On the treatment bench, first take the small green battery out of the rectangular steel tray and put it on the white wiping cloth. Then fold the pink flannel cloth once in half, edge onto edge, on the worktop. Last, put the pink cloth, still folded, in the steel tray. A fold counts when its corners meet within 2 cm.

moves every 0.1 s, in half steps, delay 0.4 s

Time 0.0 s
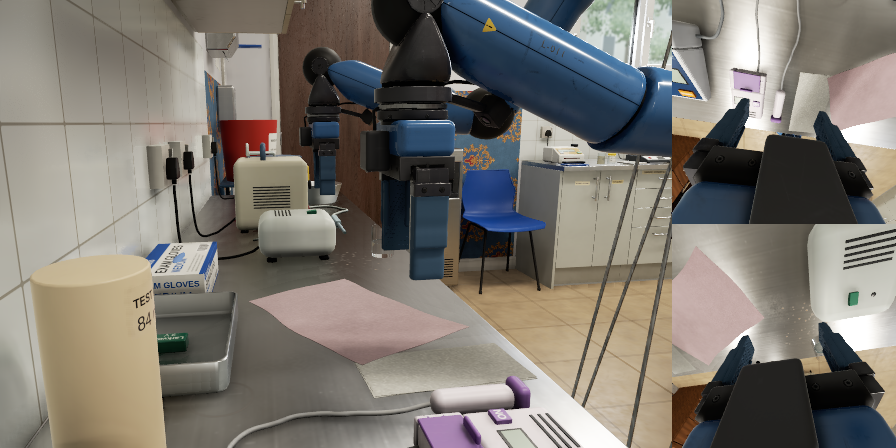C511 R495532496500600500487500599094e571495487 L517532367500600500487500599094e593499373

hold
R495496488499500502500 L499494498498500506500
R483494471498500508494 L498488493498500516500
R470488449499500512500 L499480489497500520500
R459484427500500516489 L500474485495500517500
R451482412499502520500 L499466481496500515500
R448482408496502522495 L497460479495500517500
R448480408496500522500 L498456477495500517500
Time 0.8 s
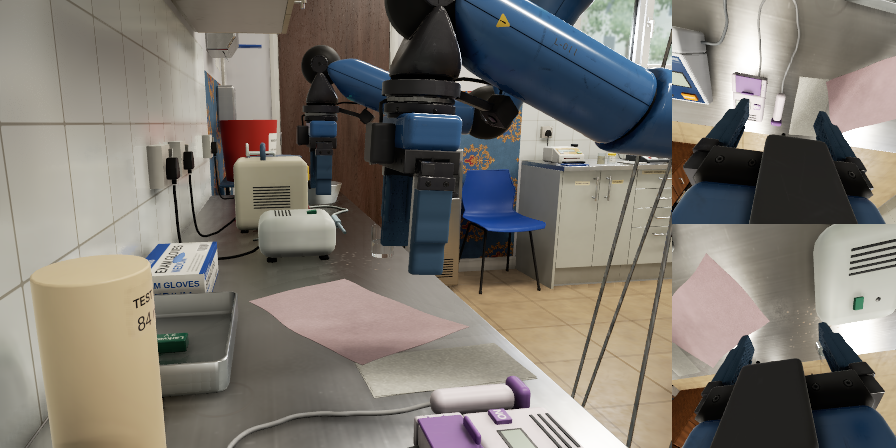C511 R491531489495600499487500599088e570495485 L517530366491600498487500599094e597500373

R448480408496500522496 L498454477496500515500
R446480407496500524500 L500454477494500513500
R446480407496500524495 L500454475494500513500
R448478408498500522500 L500452475496500515500
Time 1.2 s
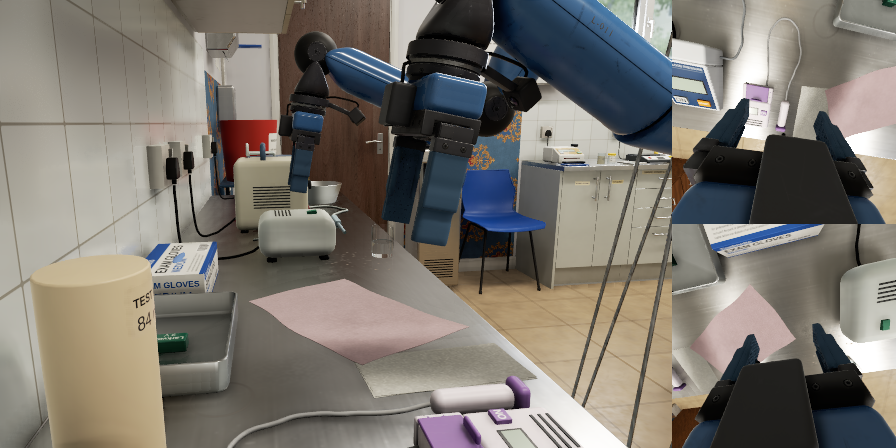C511 R479527469479598498488499599078e568493478 L516521361478597495486502599094e600501372

R448478406498502522495 L498452475495500519500
R448478408496502522500 L498452475495500519500
R448478408496500524496 L498450477494500521500
R448478408496500524500 L498452477494498521500
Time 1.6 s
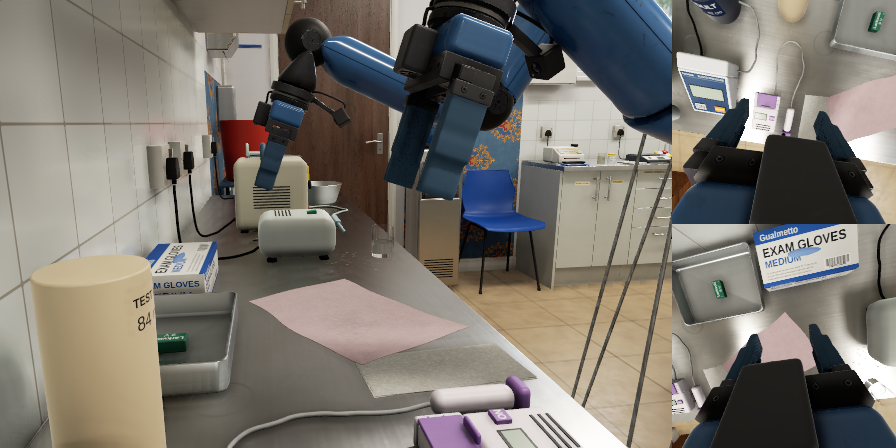C511 R468523448463593496488499599069e564490470 L516510356467594491486504599094e600501371

R448478408498500522496 L499456479495500519500
R449478412498500522500 L501462482496500515500
R452480417497500520500 L500468484496500514500
R462484432498500516500 L499476489497500512500
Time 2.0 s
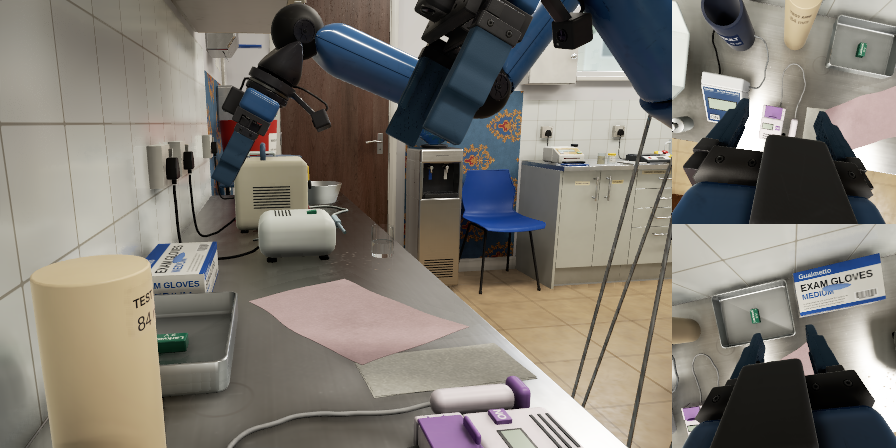C511 R456518427448585494489500599060e559484460 L516500350452587487485506599094e602502370

R473486454499500512500 L498484491498500508500
R486492476498500508500 L499488496
R496496493499500504497
hold
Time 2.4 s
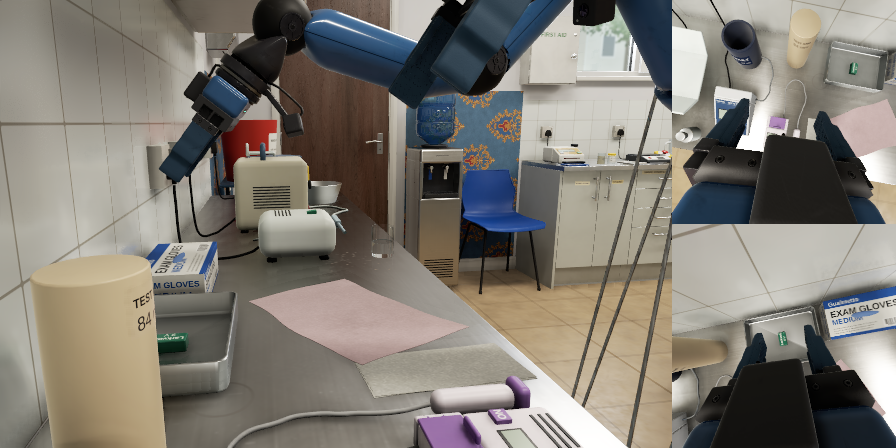C511 R446514409436577493489500599056e553475450 L516493346443581485484507599094e603502369

R499500502500500500497
R500500500
hold
hold
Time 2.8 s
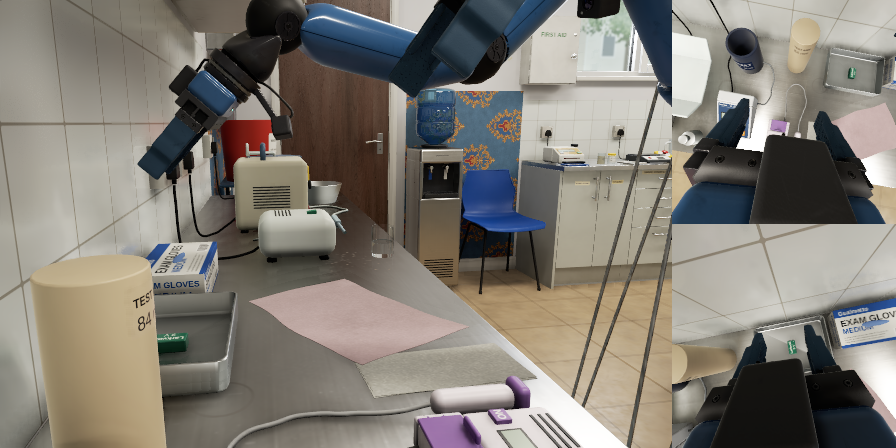C511 R444513405433574493489500599053e553473448 L515491346442580485484507599094e603502369

hold
hold
L502500501
R500506500e500506500 L502506501e504508501
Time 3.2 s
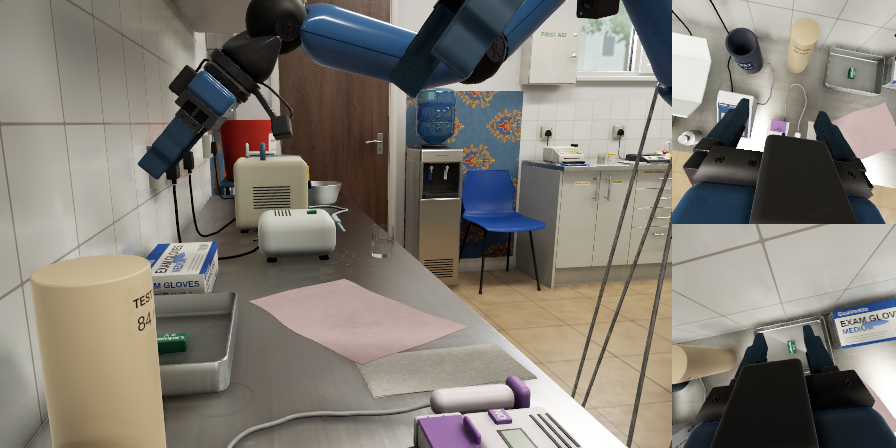C511 R443513405434574493489500599053e552473448 L515491346442580485484507599094e603502369

R500518500e500518500 L500516500e502518501
R500528500e500530500 L500528500e500530500
R500538500e500538500 L500538500e502538501
R500546500e500540500 L500546500e508542502
R500548500e500540500 L500548500e508542502
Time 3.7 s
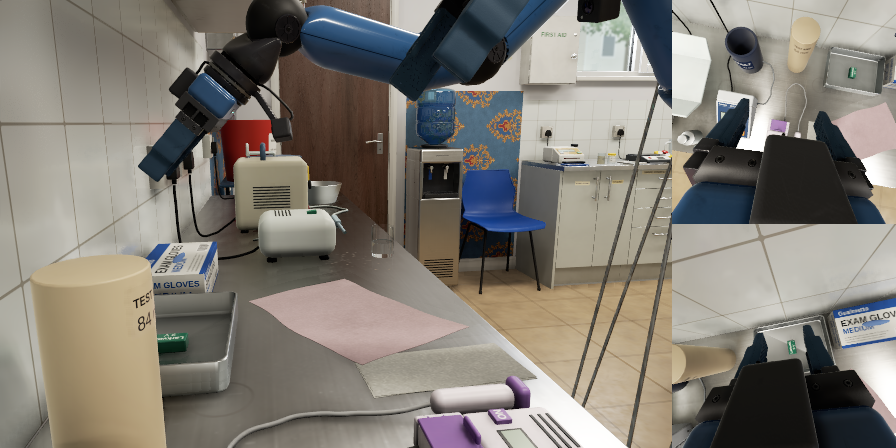C511 R444515405433574493489500599053e552474448 L516493346442580485484507599094e603504369

R500542500e500540500 L500542500e504542501
R502538501e500540500 L500538500e500540500
R502538501e500540500 L500536500e502540501
R500536500e500538500 L500536500e500538500
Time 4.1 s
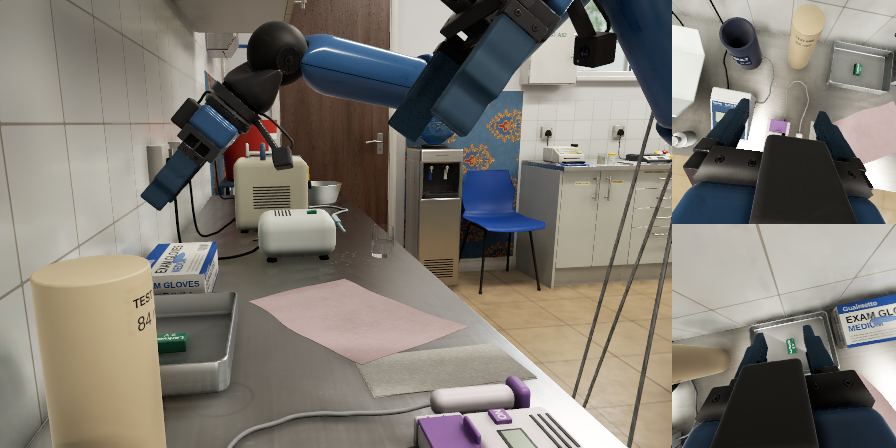C511 R443525405434574493489500599053e552483448 L516503346442580485484507599094e604513369

R500536500e500538500 L500538500e502540501
R500536500e500538500 L500536500e500540500
R500538500e500540500 L502536501e500540500
R500538500e500540500 L502538501e502540501
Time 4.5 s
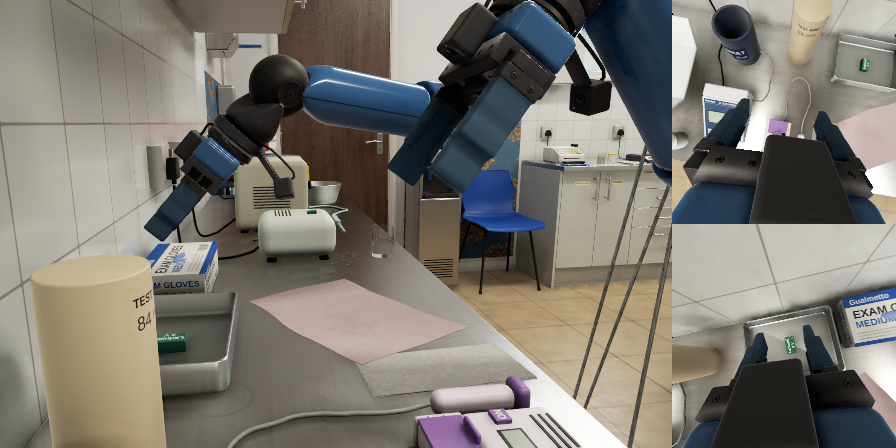C511 R444534405434574493489500599053e553492448 L516512346442580485484507599094e604521369

R502538501e500540500 L500538500e502540501
R502538501e500538500 L500536500e500538500
R500536500e500538500 L500536500e500538500
R500536500e500538500 L500536500e500540500
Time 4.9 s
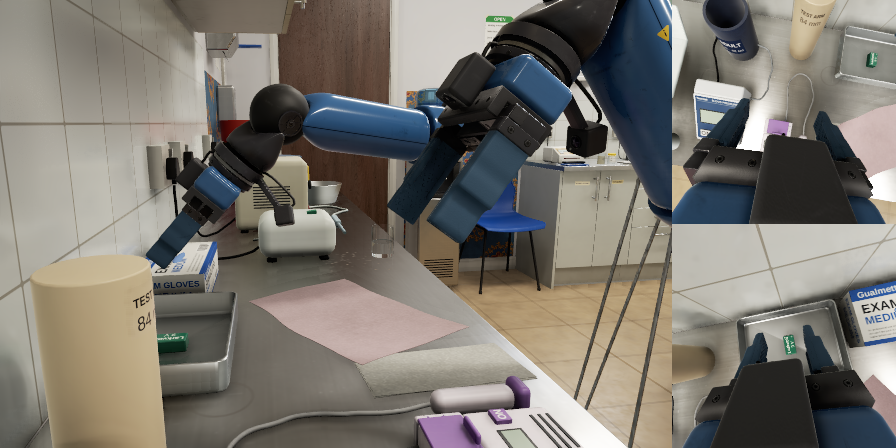C511 R443542405434574493489500599053e552501448 L516521346442580485484507599094e604530369

R500536500e500538500 L500536500e500540500
R500538500e500538500 L500538500e502540501
R500534500e500538500 L500534500e500538500
R500524500e500538500 L502526501e492536498
